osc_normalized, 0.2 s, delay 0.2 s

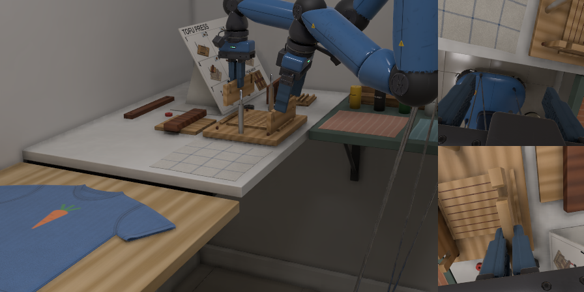R 609 -162 128, 0 0 -100, 100 2 0, 11. L 372 51 154, 26 -15 -96, 2 -99 16, 94. Base. Camera -119 1388 506, 43 -85 -32, -89 -45 -1

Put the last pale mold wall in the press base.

[0.003, 0.030, -0.082, 0.000, 0.000, 0.000, 1.00, 0.000, 0.000, 0.000, 0.000, 0.000, 0.000, -1.00, 0.000, 0.000, 0.000]
